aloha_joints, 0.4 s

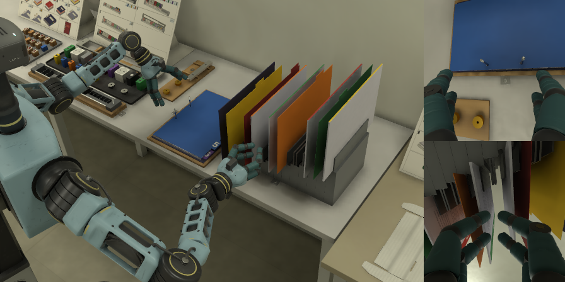R joints 34 67 -63 116 -46 -36 28, 588 -237 168, 98 21 -3, -21 97 12, 9, tips 19 -13 131, 19 12 131, -19 13 131, -19 -13 131. L joints 45 27 -15 68 57 -87 16, 634 259 95, 32 -44 -84, -94 -23 -24, 112, tips 19 66 131, 19 -66 131, -19 -66 131, -19 66 131. Torso joints 673. Base. Camera -123 -1065 1211, 42 61 -67, 79 -62 -7
[0.789, 0.476, -0.264, 1.182, 0.995, -1.511, 0.279, 1.00, 0.019, 0.066, 0.131, 0.019, -0.066, 0.131, -0.019, -0.066, 0.131, -0.019, 0.066, 0.131, 0.591, 1.175, -1.091, 2.021, -0.802, -0.637, 0.495, 0.08, 0.019, -0.013, 0.131, 0.019, 0.012, 0.131, -0.019, 0.013, 0.131, -0.019, -0.013, 0.131, 0.673, 0.000, 0.000, 0.000]

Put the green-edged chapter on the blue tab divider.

[0.791, 0.476, -0.265, 1.183, 0.994, -1.513, 0.281, 1.00, 0.019, 0.066, 0.131, 0.019, -0.066, 0.131, -0.019, -0.066, 0.131, -0.019, 0.066, 0.131, 0.596, 1.234, -1.069, 1.974, -0.926, -0.555, 0.551, 0.08, 0.019, -0.013, 0.131, 0.019, 0.013, 0.131, -0.019, 0.013, 0.131, -0.019, -0.013, 0.131, 0.672, 0.000, 0.000, 0.000]
